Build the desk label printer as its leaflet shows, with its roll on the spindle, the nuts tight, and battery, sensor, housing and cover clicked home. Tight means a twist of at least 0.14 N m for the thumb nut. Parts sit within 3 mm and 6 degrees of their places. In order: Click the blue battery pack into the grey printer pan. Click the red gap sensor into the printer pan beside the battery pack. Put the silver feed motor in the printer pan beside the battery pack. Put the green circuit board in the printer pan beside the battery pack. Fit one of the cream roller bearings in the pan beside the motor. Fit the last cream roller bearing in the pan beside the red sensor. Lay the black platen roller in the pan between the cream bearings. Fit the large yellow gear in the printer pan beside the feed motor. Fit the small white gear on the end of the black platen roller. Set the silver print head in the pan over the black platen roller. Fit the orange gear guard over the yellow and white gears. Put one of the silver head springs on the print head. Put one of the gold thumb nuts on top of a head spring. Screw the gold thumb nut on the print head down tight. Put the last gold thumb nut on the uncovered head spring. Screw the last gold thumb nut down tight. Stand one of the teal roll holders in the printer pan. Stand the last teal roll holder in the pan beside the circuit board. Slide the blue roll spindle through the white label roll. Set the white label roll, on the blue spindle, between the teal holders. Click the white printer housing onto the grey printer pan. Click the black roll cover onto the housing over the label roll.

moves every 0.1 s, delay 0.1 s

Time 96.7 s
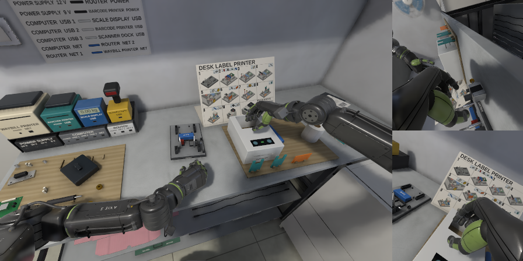C544 R554601368468593517468472591030t515524624i521569626m504569625r488570622l472572609e622569275 L499626332491546588401505488030t515485625i515422625m506456574r490460566l478461559e404604279 E500544

L499496501482499497500
L499496501482499497500
L499496502482499497500
L499496502481499498500
L499497502481499498500
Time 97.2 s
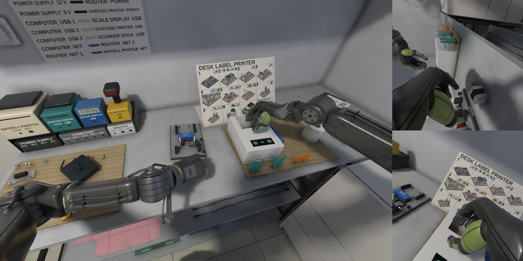C544 R554601368468593517468472591030t515524624i521569626m504569625r488570622l472572609e622569275 L498625332492571570401505484030t515485625i515422625m506456574r490460566l478461559e403595287 E500544

L500497502482499497500
L499497502482499497500
L499496502482499497500
L499497502482499497500
L499498502482499497500
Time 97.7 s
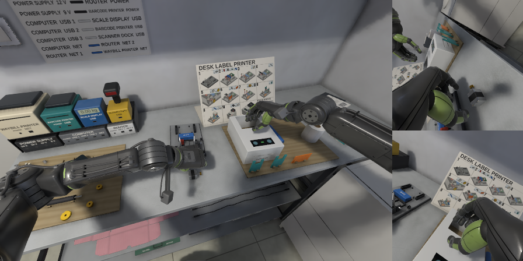C544 R554601368468593517468472591030t515524624i521569626m504569625r488570622l472572609e622569275 L498625333495592538402503480030t515485625i515422625m506456574r490460566l478461559e404587293 E500544

L499498502482499497500
L499498502482499498500
L499498501484499498500
L499498501489499498500
L499499500493500499500
